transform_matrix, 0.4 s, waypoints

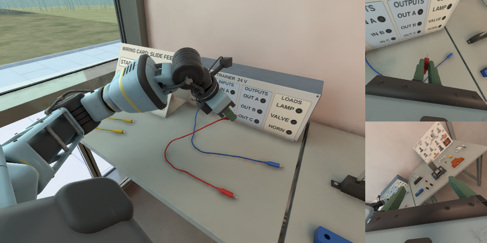R 191 -402 413, 91 4 -42, -15 -89 -42, 110. L 599 267 129, 60 -29 -75, -42 -91 1, 12. Base. Head 45 36. Camera 193 62 424, 57 57 -59, 70 -71 0
right matrix: 0.391 -0.152 0.908 0.191 -0.445 -0.895 0.042 -0.402 0.806 -0.420 -0.417 0.413; gripper: 0.110
left matrix: 0.683 -0.422 0.596 0.599 -0.309 -0.907 -0.287 0.267 0.662 0.012 -0.750 0.129; gripper: 0.012
base: 0.000 0.000 0.000
head: 0.782 0.634

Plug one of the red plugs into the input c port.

right matrix: 0.391 -0.152 0.908 0.191 -0.445 -0.894 0.042 -0.402 0.806 -0.421 -0.417 0.413
left matrix: 0.747 -0.023 0.664 0.642 -0.011 -1.000 -0.023 0.320 0.665 0.010 -0.747 0.080; gripper: 0.000
